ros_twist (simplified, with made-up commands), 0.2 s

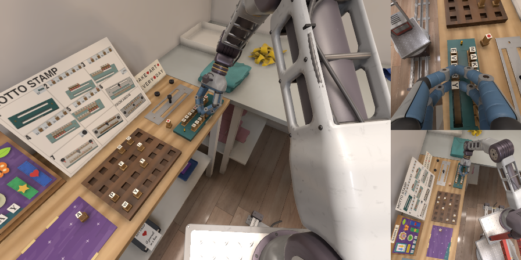R 792 180 46, -47 32 -82, 56 83 0, 0, tips 18 -6 145, 18 5 145, -18 11 146, -18 -13 146. Base. Head 2 52. Camera 278 193 578, 61 2 -79, 4 -100 0

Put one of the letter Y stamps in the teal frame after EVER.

twist: {linear: {x: 0.002, y: -0.001, z: -0.031}, angular: {x: 0.00, y: 0.00, z: 0.00}}
gripper: {position: 0.000}
thumb: {thumb_x: 0.000, thumb_y: 0.000, thumb_z: 0.000}
index: {index_x: 0.000, index_y: 0.000, index_z: 0.000}
middle: {middle_x: 0.000, middle_y: 0.000, middle_z: 0.000}
ring: {ring_x: 0.000, ring_y: 0.000, ring_z: 0.000}
cmd_vel: {linear: {x: 0.000, y: 0.000}, angular: {z: 0.00}}
head: {pan: 0.00, tilt: 0.00}
